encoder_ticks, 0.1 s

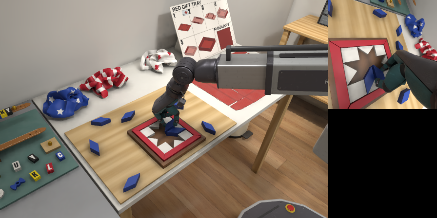R joints -42 77 109 -1 -59 -8, 497 419 846, -16 -30 -94, 61 72 -33, 8, tips 15 26 122, 16 65 123, 7 33 80, -8 30 72, -17 31 64. Torso joints 701. Base. Camera -87 800 1492, 66 -40 -64, -49 -87 4
1565,2928,109,2036,1372,1952,8,15,26,122,16,65,123,7,33,80,-8,30,72,-17,31,64,701,0,0,2048

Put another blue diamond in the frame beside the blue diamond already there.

1565,2929,109,2036,1370,1953,0,16,33,120,16,59,122,7,32,76,-8,29,68,-16,30,61,701,0,0,2048
